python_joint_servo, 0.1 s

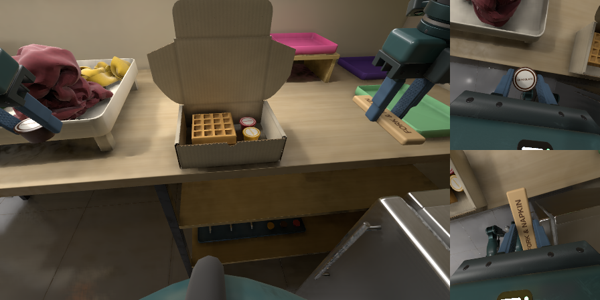R joints 114 65 -81 113 -73 110 -129, 385 -298 165, 11 0 -99, -1 -100 0, 33. L joints 95 66 -57 126 -86 107 -122, 387 271 165, 40 0 -92, -1 -100 0, 46. Torso joints 256. Base. Head -4 42. Camera 113 -5 341, 74 -5 -67, -7 -100 0
right.servo_j([1.982, 1.141, -1.408, 1.964, -1.273, 1.923, -2.247])
right.gripper.move(0.033)
left.servo_j([1.665, 1.152, -0.993, 2.206, -1.502, 1.873, -2.123])
left.gripper.move(0.046)
torso.move(0.256)
base.move(0.000, 0.000, 0.000)
head.move(-0.071, 0.732)

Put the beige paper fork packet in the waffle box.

right.servo_j([1.982, 1.139, -1.408, 1.963, -1.273, 1.923, -2.247])
right.gripper.move(0.028)
left.servo_j([1.664, 1.153, -0.993, 2.205, -1.502, 1.873, -2.124])
left.gripper.move(0.042)
base.move(0.001, -0.007, 0.000)
